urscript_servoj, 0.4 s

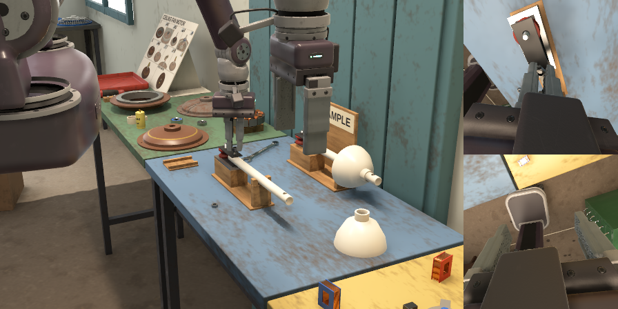R joints 0 19 16 116 0 30 0, 397 -191 1134, 0 0 -100, 0 -100 0, 94. L joints 24 55 32 67 0 26 45, 465 366 922, 0 0 -100, 93 -36 0, 12. Torso joints 889. Camera 125 -855 1368, 25 90 -35, 96 -27 -2
servoj([0.0086, 0.3245, 0.2727, 2.0175, -0.0021, 0.5270, -0.0070]) # right
rq_move(0) # right
servoj([0.4115, 0.9677, 0.5534, 1.1708, -0.0065, 0.4500, 0.7925]) # left
rq_move(222) # left
set_torso([0.889])

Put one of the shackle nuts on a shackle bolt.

servoj([0.4117, 0.9752, 0.5548, 1.1669, -0.0069, 0.4449, 0.7926]) # left
rq_move(255) # left
